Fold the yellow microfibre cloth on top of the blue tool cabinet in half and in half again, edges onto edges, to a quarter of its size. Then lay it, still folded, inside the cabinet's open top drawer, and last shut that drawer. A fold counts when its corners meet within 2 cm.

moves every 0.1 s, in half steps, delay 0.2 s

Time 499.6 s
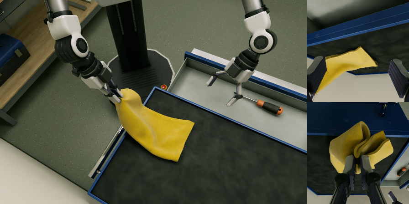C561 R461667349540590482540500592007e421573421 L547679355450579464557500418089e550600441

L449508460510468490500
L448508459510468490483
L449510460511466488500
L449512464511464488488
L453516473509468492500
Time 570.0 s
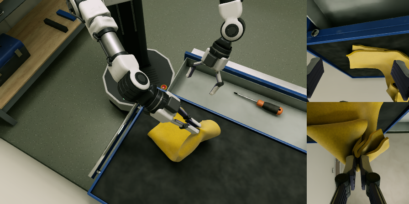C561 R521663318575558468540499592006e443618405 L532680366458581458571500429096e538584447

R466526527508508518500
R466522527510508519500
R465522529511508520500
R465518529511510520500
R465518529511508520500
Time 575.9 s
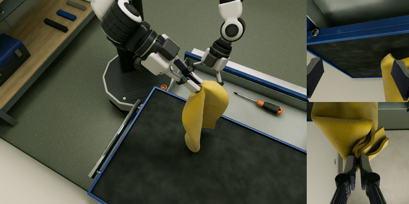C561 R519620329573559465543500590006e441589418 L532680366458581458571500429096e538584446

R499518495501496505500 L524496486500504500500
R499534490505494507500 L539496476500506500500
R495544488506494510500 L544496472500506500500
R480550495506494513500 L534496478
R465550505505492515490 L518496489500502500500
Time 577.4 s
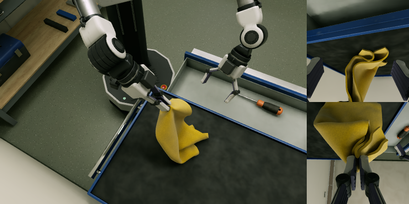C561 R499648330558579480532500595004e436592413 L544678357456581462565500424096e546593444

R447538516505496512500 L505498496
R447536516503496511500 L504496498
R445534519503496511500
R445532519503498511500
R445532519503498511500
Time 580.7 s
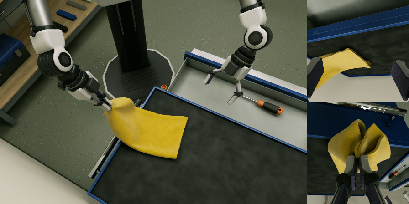C561 R453669342543590489527500596004e412578414 L546678356455581462565500424096e548595443

hold
L498498503
hold
hold
hold
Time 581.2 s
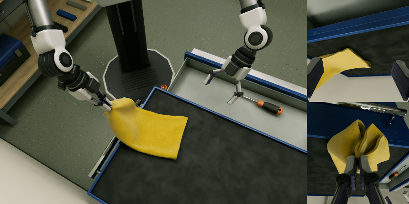C561 R453669342542590489527500596004e412578414 L546678356455581462565500424096e548595443

hold
L497498501500498500493
L485502494501494498500
L469504485505486496480
L450510474508478493500
L441510466509472492483
L436512463509470492500
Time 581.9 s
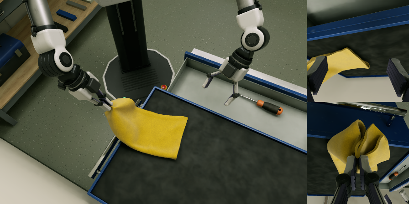C561 R453669342542590489527500596004e412578414 L544679354458582461568501427079e545595442

L438512464509470492484
L438516467509470492500
L442516472508470493490
L451518481508474493500
L459522491507480495491
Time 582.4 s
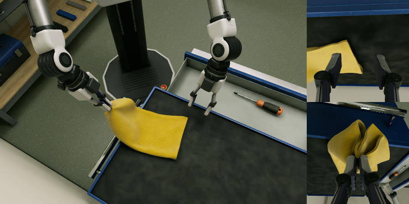C561 R453669342542590489527500596004e412578414 L529682345474588461584501445049e529598436

L465524496507482495500
L469524498506482497496
L474520501506486497500
L482514503504490498500
hold
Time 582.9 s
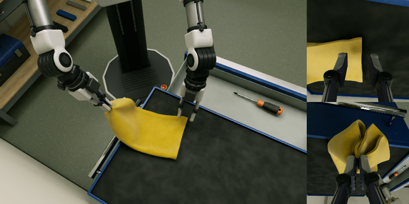C561 R453669342542590489527500596004e412578414 L518688341485592464593500462030e518604433

hold
hold
hold
hold
hold
L502498504
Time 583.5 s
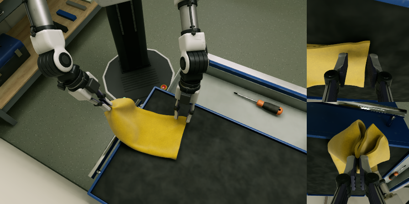C561 R453669342542590489527499596004e412578414 L516690341488593465594500466030e516605432

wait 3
L501502503
L499506502
L499508502
L497510501
L499510502
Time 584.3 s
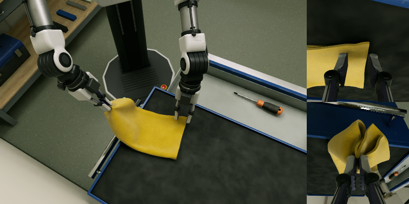C561 R453669342542590489527499596004e412578414 L516691341488593465594500466030e516606432

L499510502
L500508504
L500510504
L501512505
L501512503
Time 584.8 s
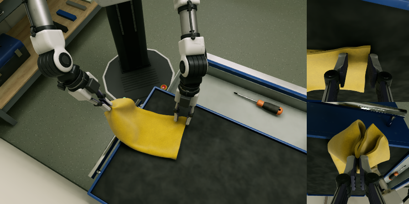C561 R453669342542590489527499596004e412578414 L516694340488593465594500466030e516608431

L500512504
L501498503
L502498504
hold
hold
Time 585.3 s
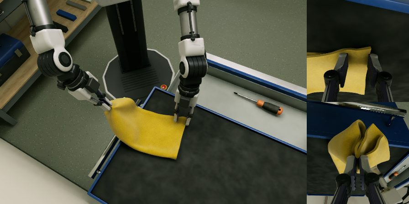C561 R453669342542590489527500596004e412578414 L516695340488593464594500466030e516609431

hold
hold
L500500504500500500491
hold
hold
L501502503500500500497
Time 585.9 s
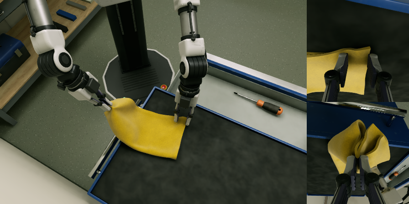C561 R453669342542590489527499596004e412578414 L516695340487593465594500466025e516609431

hold
hold
L502500504500500500491
L502502504500500500491
L502502504500500500494
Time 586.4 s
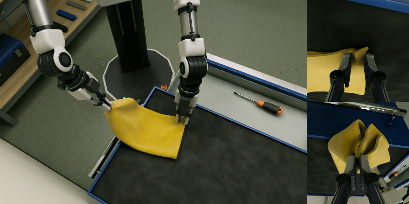C561 R453669342542590489527500596004e412578414 L516695340487593465594500466019e516609431

L500502504500500500495
hold
hold
hold
L501502503500500500490
hold
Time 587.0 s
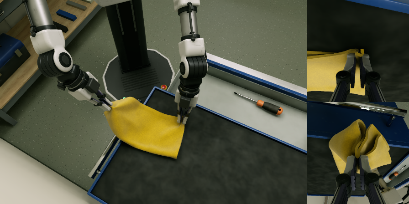C561 R453669342542590489527499596004e412578414 L516695340487593465594500466006e516609431

hold
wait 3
L499494502
L498482499
L496468495
L494460494
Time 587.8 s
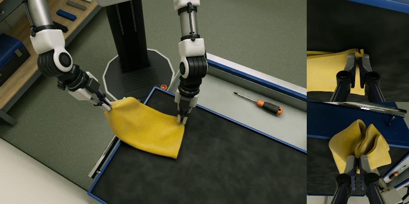C561 R453669342542590489527499596004e412578414 L516695340487593465594500466005e516609431

L493456496
L493456496
L496464495
L497476498
L499488502
